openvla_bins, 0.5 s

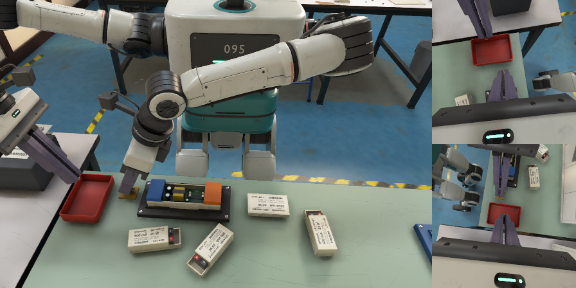R -287 60 575, 41 69 60, -6 68 -73, 5. L -192 90 626, -44 65 63, 6 -67 74, 6. Base. Camera 1341, 2 -73 -68

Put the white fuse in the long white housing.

128 128 128 128 128 128 1 130 117 118 128 128 128 0 128 128 128
